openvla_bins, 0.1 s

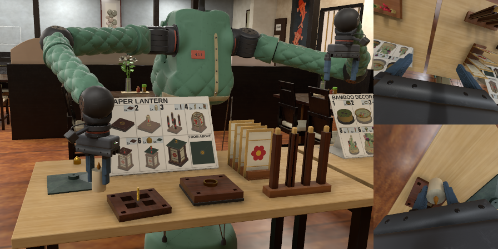R -240 146 1006, -3 98 21, -92 -11 37, 37. L 581 -179 1401, -3 98 21, -95 4 -29, 110. Base. Camera 473, 3 -98 -21

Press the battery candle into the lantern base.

144 123 135 128 128 128 63 128 128 128 128 128 128 255 128 128 128
